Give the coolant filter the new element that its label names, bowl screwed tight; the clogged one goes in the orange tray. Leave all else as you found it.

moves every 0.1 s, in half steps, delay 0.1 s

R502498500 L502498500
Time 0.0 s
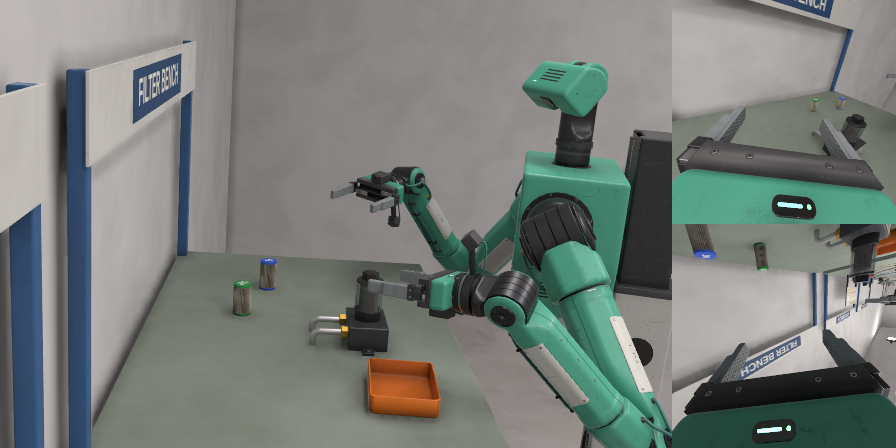C514 R517604725434513426575507435110e606667797 L528608586414507551551510585110e642667562

R502496500 L502496500
R502490500e500492500 L502490500e500492500
R502482500e502482500 L502482500e500482502
R504472501e502474500 L504472501e502474502
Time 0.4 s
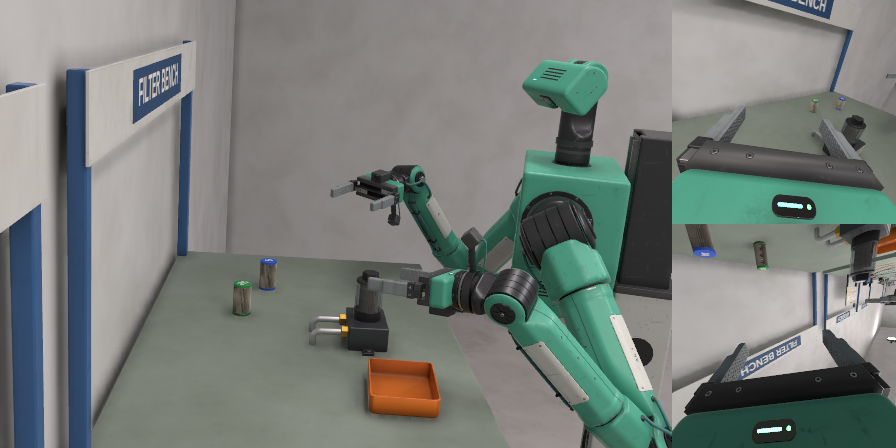C514 R517602725434513426575507435110e606666797 L528606586414507551551510585110e642667561

R504466501e502466500 L504464501e502466500
R502458500e498460500 L502458500e498460498
R502450500e494456501 L502452500e495456493
R502450500e494456501 L502450500e495456491
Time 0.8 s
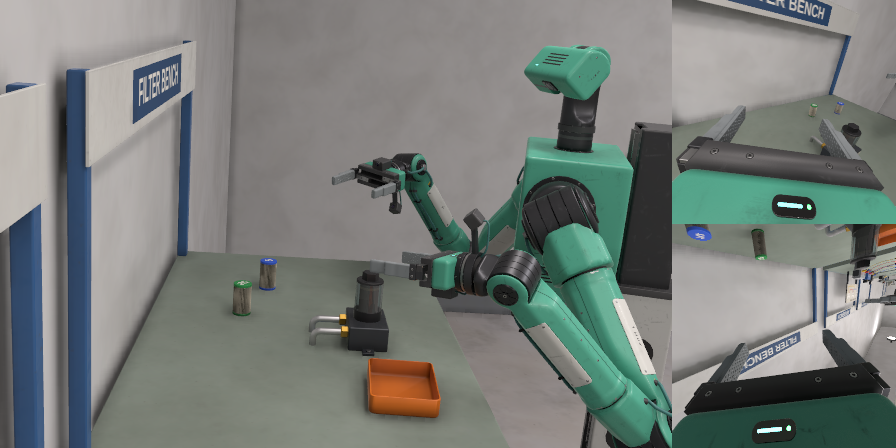C514 R517594725434513426575507435110e606658797 L528598586414507551551510585110e642659561

R502452500e496456499 L502452500e497456494
R502458500e500460500 L502458500e500460500
R502460502e502460500 L502458500e500460502
R502456502e500458500 L502454500e498458498
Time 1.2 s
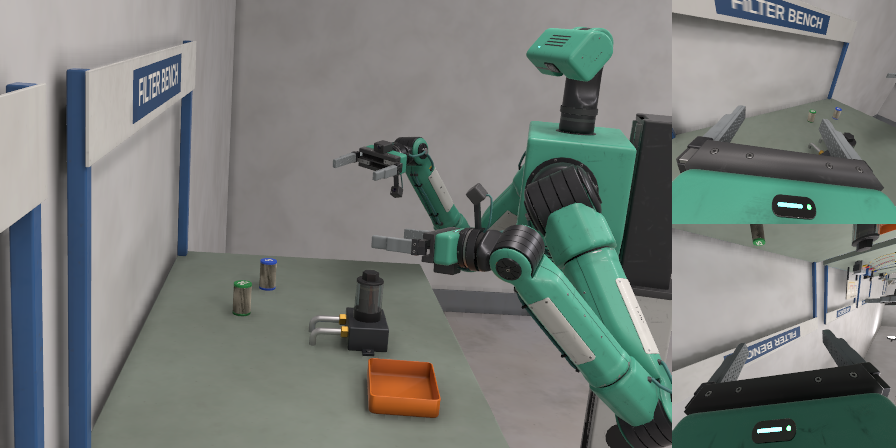C514 R517584725434513426575507435110e605649797 L528588586414507551551510585110e641650560

R504456501e500458500 L504456501e500458500
R504458501e500460500 L504460501e500460500
R502460500e500462500 L502460502e500462500
R502458500e498460500 L502458502e498460498
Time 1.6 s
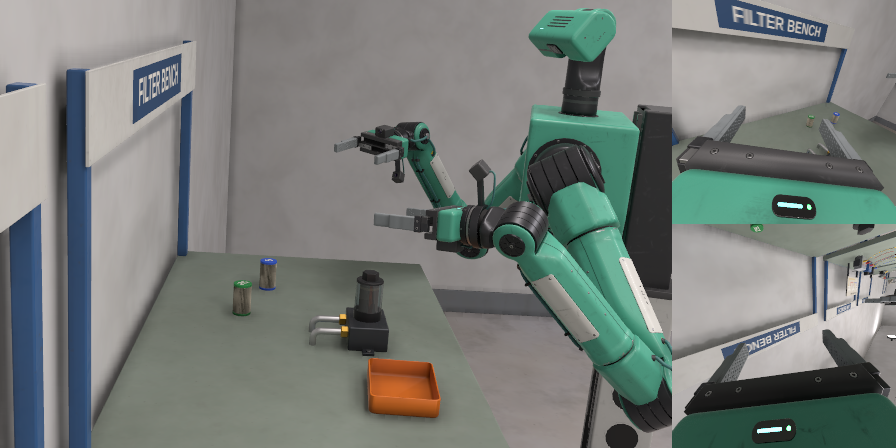C514 R517574725434513426575507435110e605637798 L528577586414507551551510585110e641638560

R502458500e500460500 L502458500e500460500
R502458500e500460500 L502456500e500458500
R504460501e502460498 L504458501e500460502
R504458501e500460500 L504458501e500460500
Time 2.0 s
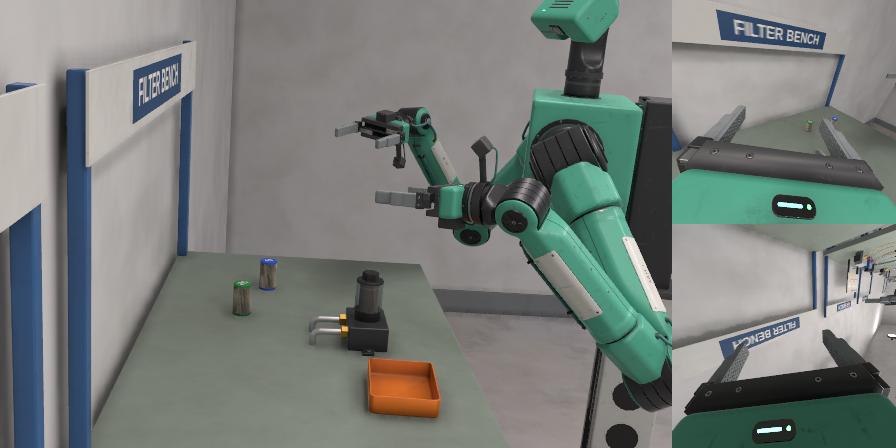C514 R517566725434513426575507435110e605630798 L528569586414507551551510585110e641631560

R502458500e500460500 L502460500e500460500
R502458500e500460500 L502458500e500460500
R502458500e500460500 L502458500e500460500
R504458501e500460500 L504458501e500460500
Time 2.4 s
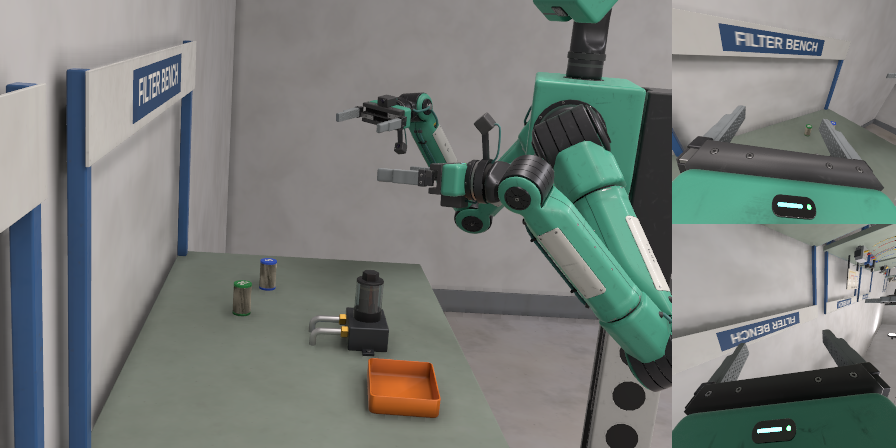C514 R517555725434513426575507435110e605619797 L528559586414507551551510585110e641620560

R504460501e502462500 L504460501e500460500
R504458503e500460500 L502458500e498460498
R502458502e498460500 L502458500e498460498
R502460500e500462500 L502460500e500460500
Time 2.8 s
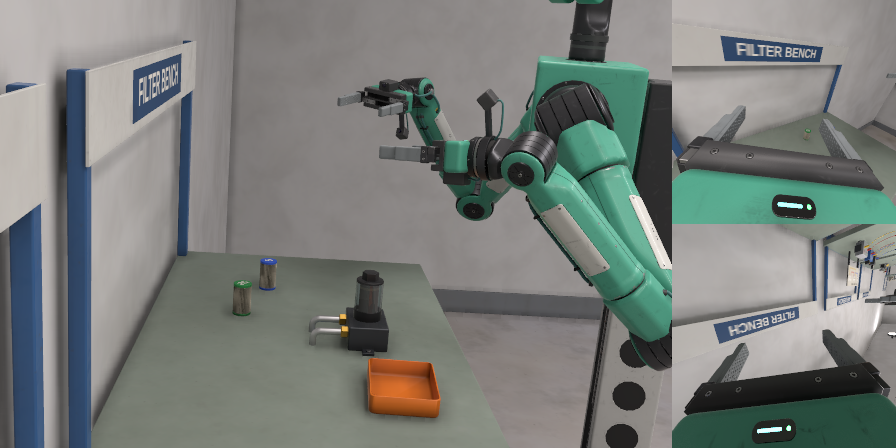C514 R517547725434513426575507435110e605610798 L528550586414507551551510585110e641611560

R502460500e502462498 L504460501e500460502
R504460501e502460498 L504458501e500460502
R504462501e504460499 L504460503e502460502
R502468500e508464499 L502468502e505464509
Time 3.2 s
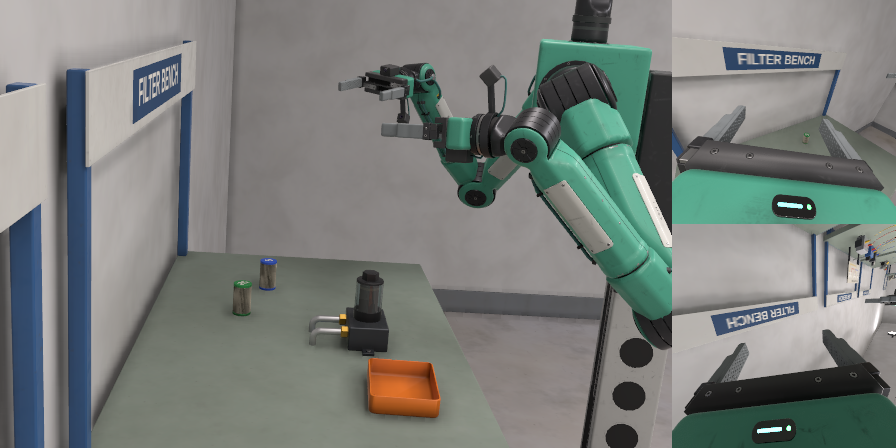C514 R517538725434513426575507435110e605601797 L528542586414507551551510585110e641602561

R502476500e506474499 L502476500e503472506
R504486501e502486498 L504484501e502486502
R502492500
L502496500
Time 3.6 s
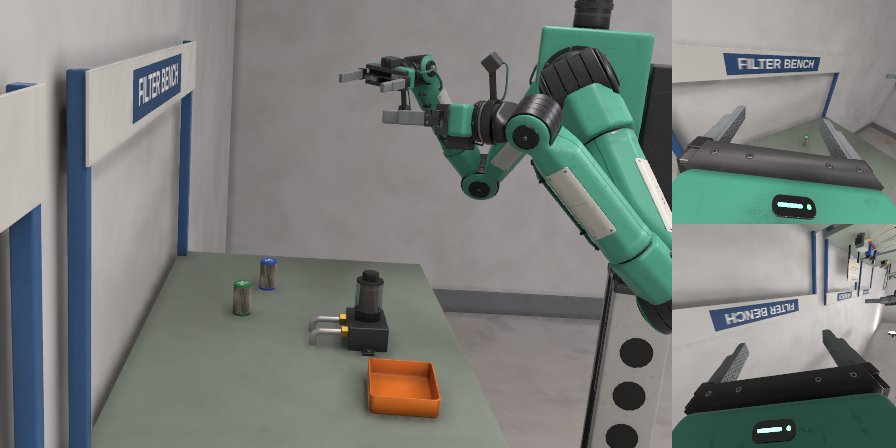C514 R517535725434513426575507435110e606598797 L528538587414507551551510585110e642598562

hold
hold
hold
R506510485499502490497
R507526467499504478492
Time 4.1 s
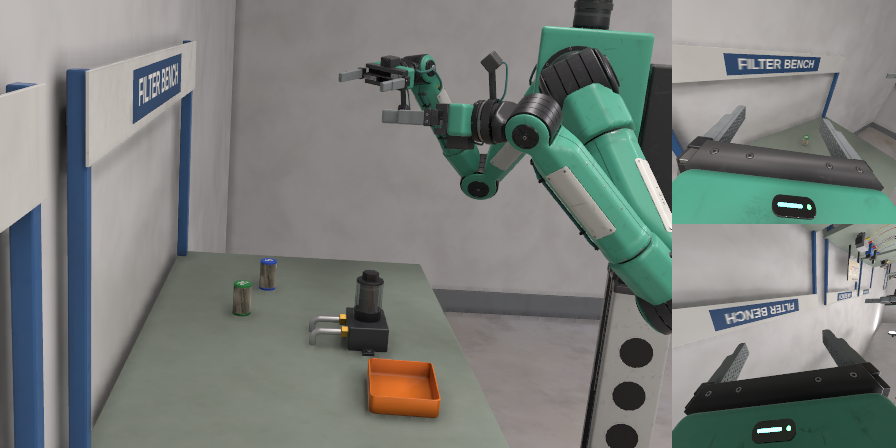C514 R517535725434513426575507435110e606598797 L528538587414507551551510585110e642598562

R507540448497506463500
R507554432496508453494
R509562422498514445500
R511564421498518439494
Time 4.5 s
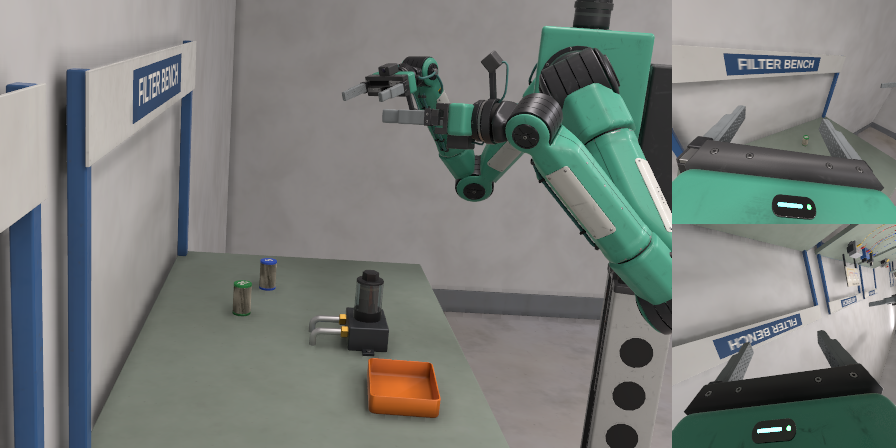C514 R518546712437532429570482431096e597599789 L528538587414507551551510585110e642598562

R511564423498522439500
R512564425500526439494
R513562423502530442500 L504498501
R513562423504532444494
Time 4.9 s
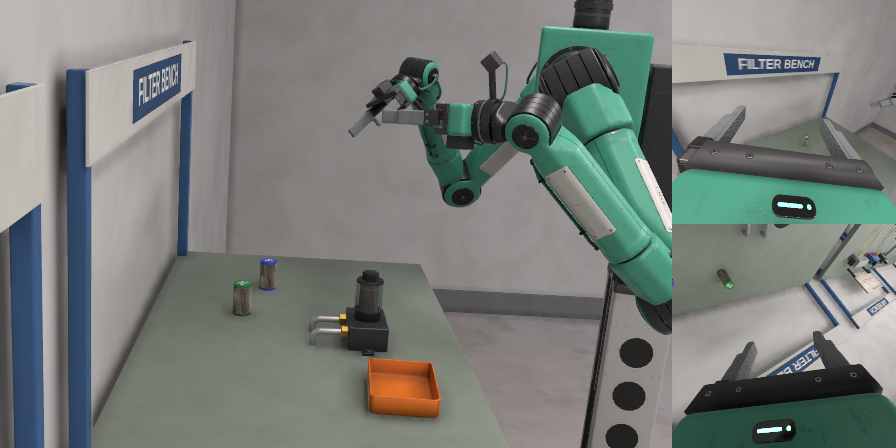C514 R519561694447559439540455420084e585600772 L528538586414507551551510585110e642598562

R515562423505536446500e447486432
R514562425505538448494e441464461
R514562427507540450500e436454467
R514562429511542453494e437450461
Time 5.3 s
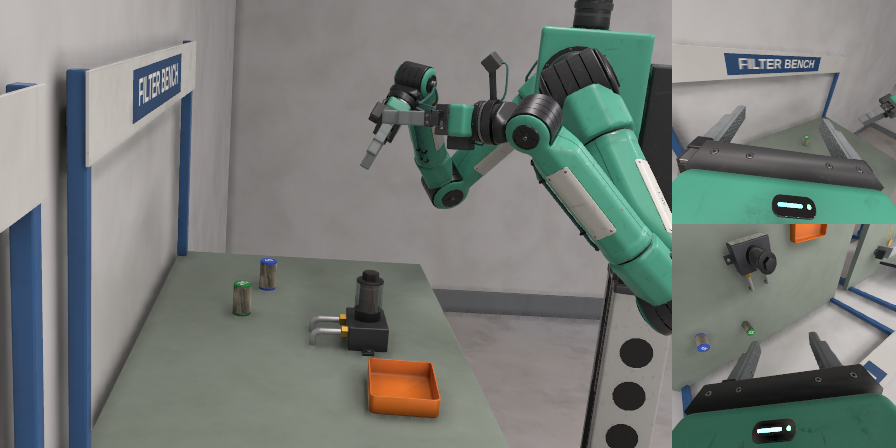C514 R522576676461581456496450413072e572594760 L528538586414507551551509585110e642598562

R514564429512546455500e440448453
R514566431514548458495e447452448
R515572439516548460500e453454447
R515578450519548464496e461456450
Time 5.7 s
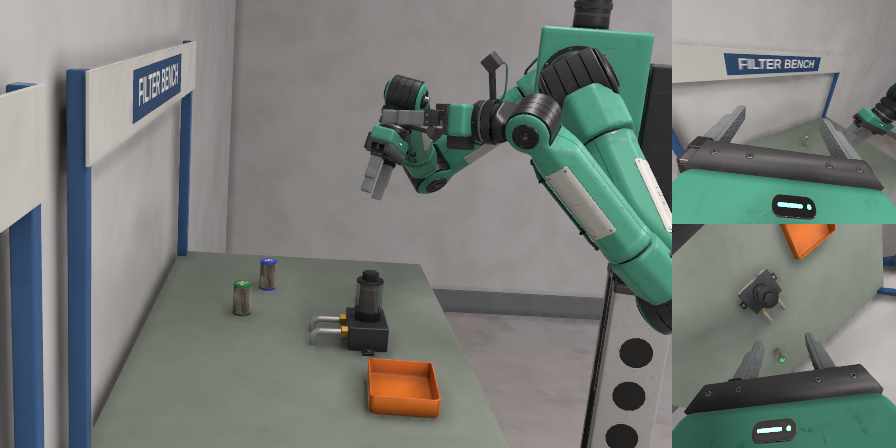C514 R524591660478595477451469419061e560584749 L528539586414507551551509585110e642598562

R513582465521546469500e467458459
R511582479518542474500e472462468
R507566491515532482500e479470479
R506544499510522487500e486478484
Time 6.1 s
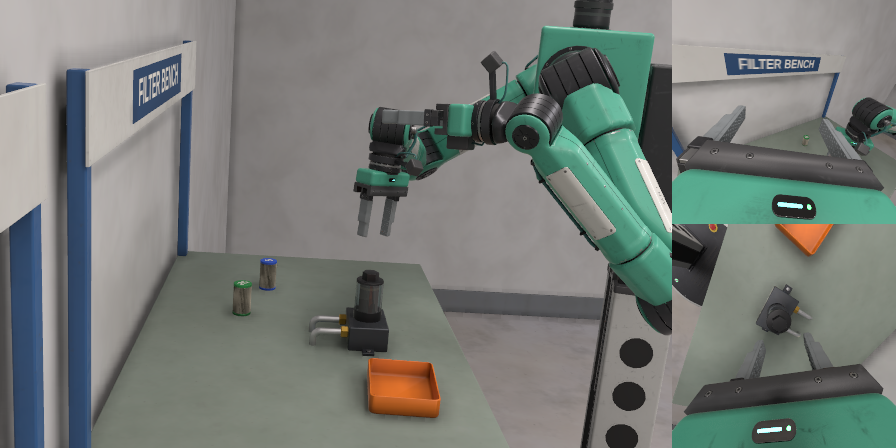C514 R526610653496600496422494438057e554575741 L528539586414507551551509585110e642598562

R506520501505512493500e493488493
hold
hold
hold
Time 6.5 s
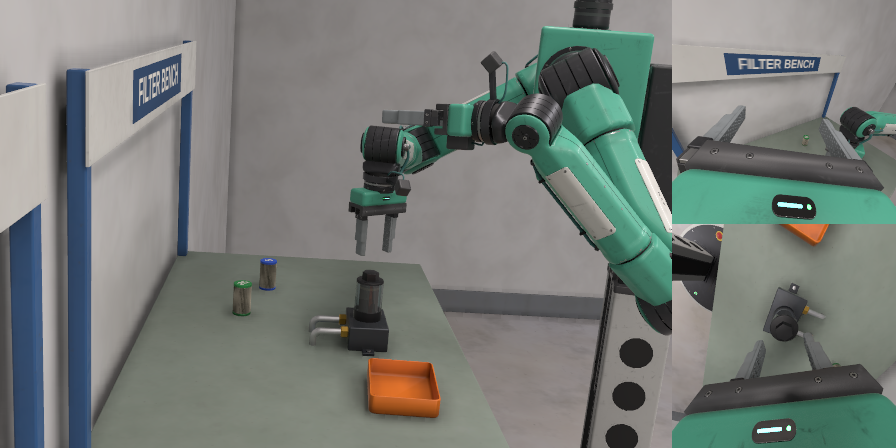C514 R526614653500600500417500444057e553574741 L528538586414507551551510585110e642598562

R502498502
hold
hold
R504496503
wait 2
R502498502
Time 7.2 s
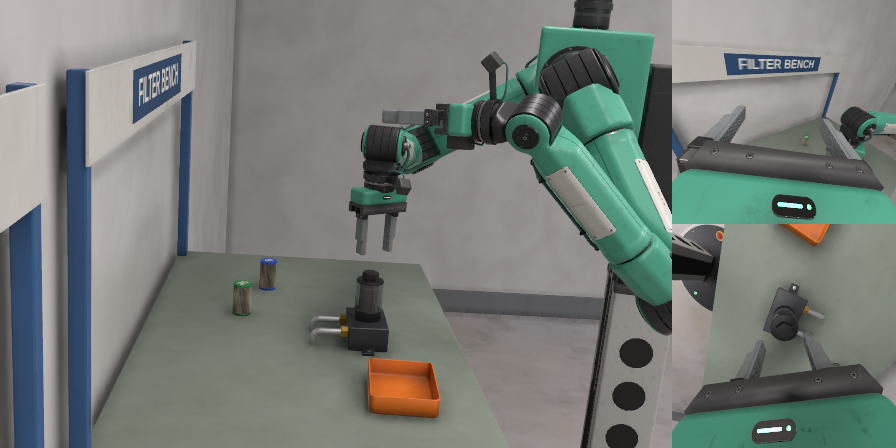C514 R526613653500600500417500444057e553574741 L528538586414507551551510585110e642598562

hold
R502504502500504500497
R502516502500508500500
R502532502500512500496
R501548504500516502500
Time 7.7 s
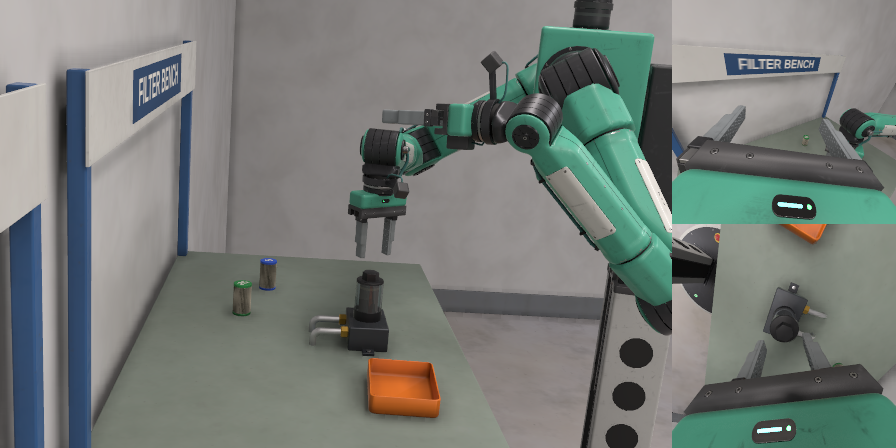C514 R526618653500600500414500448050e555576741 L528538586414507551551510585110e642598562

R502550502500514502500
R502540502500508500500
R502524500
hold
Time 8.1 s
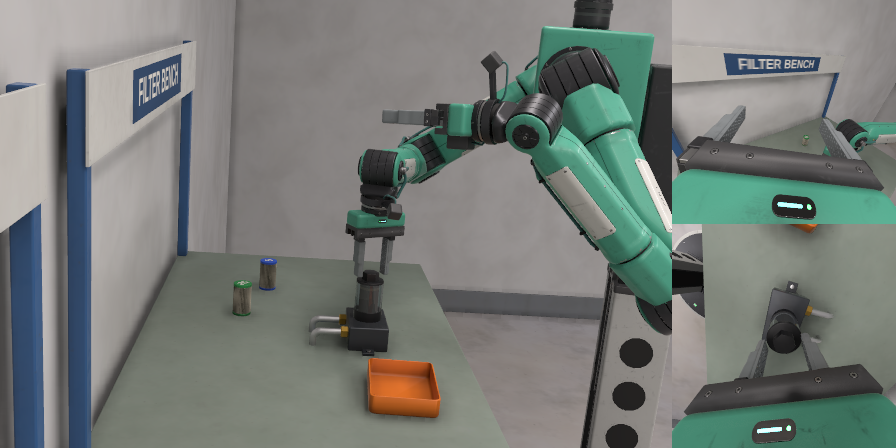C514 R526626654500600500411500455050e557579741 L528538586414507551551510585110e642598562

R504500503500500500497
R504498503500500500460
R502498502500500500460
R504498503500500500467
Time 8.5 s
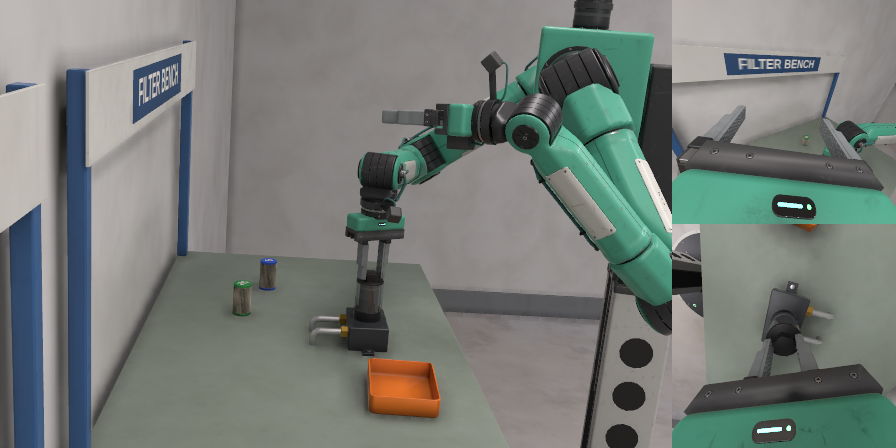C514 R526627653500600500411500455033e557580741 L528538586414507551551509585110e642598562

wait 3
R504496503500478500500
R504494503500454500500
R504494503500428500500
R504494503500406500500
